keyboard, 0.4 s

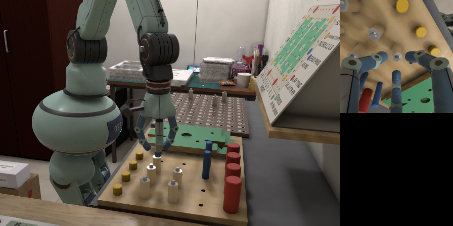R -21 341 723, 0 100 0, -13 0 99, 35, tips 0 -25 147, 22 13 147, -22 13 147. Base. Camera 1311, 1 32 95, 100 -3 0

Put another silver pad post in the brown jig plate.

> f25 w2 x1
